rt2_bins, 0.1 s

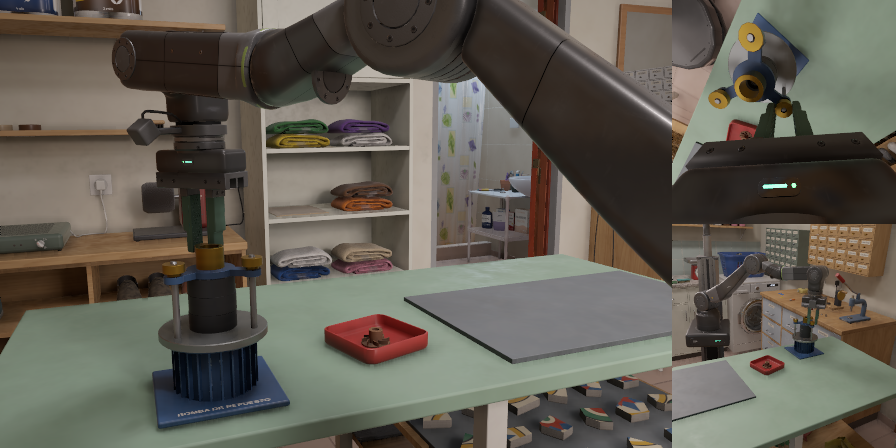R 554 529 181, 0 0 -100, 45 89 0, 23. Camera -165 350 318, 99 1 -16, 1 -100 -1

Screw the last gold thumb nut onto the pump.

0 128 128 128 129 128 114 214
